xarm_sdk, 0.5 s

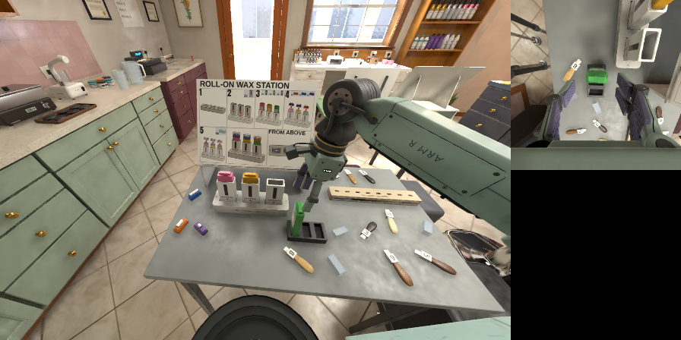R 542 -132 196, 1 14 -99, 100 -6 0, 69. Base. Camera 241 0 538, 76 0 -65, 0 -100 0
arm.set_servo_cartesian([542.2, -132.0, 195.8, -179.9, -7.8, 86.8])
arm.set_gripper_position(485)
base.move(0.0, 0.0, 0.0)

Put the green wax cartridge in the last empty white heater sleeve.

arm.set_servo_cartesian([542.2, -132.0, 186.7, -179.8, -7.8, 85.0])
base.move(-0.1, 0.0, 0.0)
